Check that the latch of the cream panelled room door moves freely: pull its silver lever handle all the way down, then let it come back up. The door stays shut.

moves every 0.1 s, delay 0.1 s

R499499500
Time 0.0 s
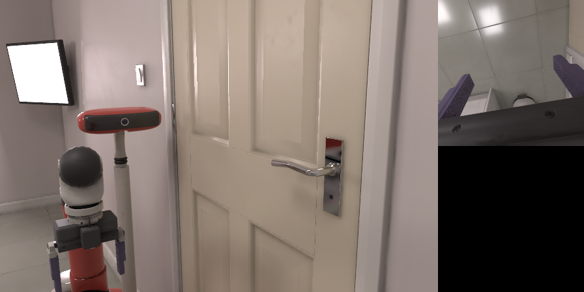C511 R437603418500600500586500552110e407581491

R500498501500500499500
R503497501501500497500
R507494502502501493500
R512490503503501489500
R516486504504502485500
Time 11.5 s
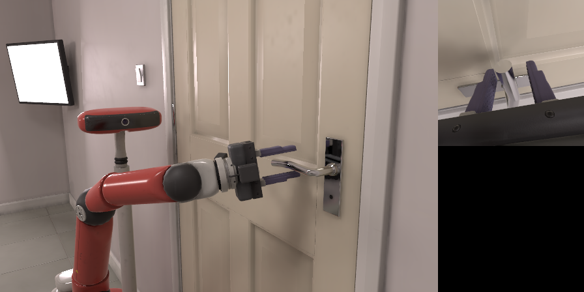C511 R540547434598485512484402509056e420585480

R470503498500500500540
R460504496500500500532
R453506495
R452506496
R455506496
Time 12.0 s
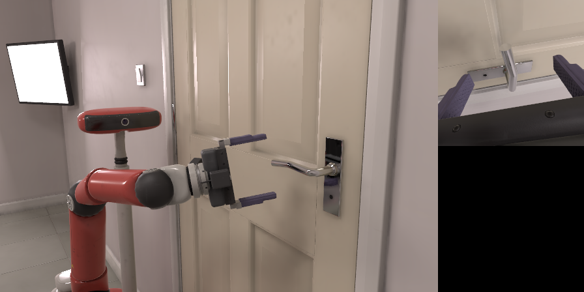C511 R522550431598485512484402509110e410581490

R465504497
R477503497
R487502499
R494500500
hold
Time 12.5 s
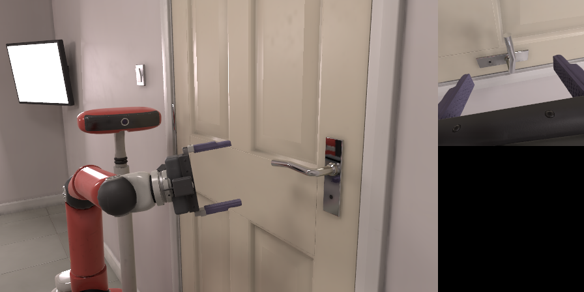C511 R509552430598485512484402509110e407580495

hold
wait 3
R499500500
hold
R499500500
hold
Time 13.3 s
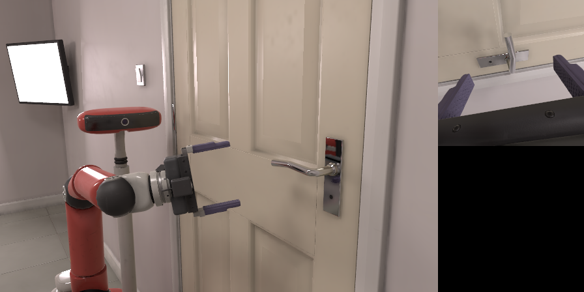C511 R509552430598485512484402509110e407580495

hold
hold
hold
hold
hold
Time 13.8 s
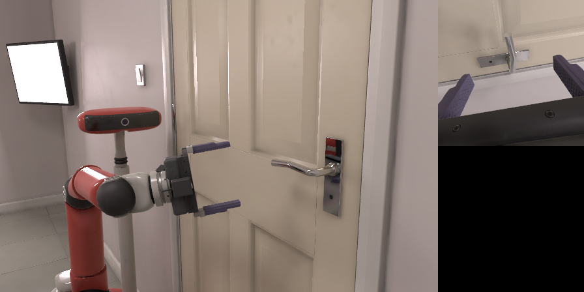C511 R509552430598485512484402509110e407580495

hold
hold
hold
hold
hold
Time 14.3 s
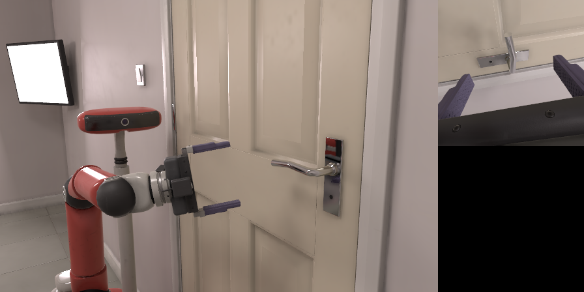C511 R509552430598485512484402509110e407580495

done
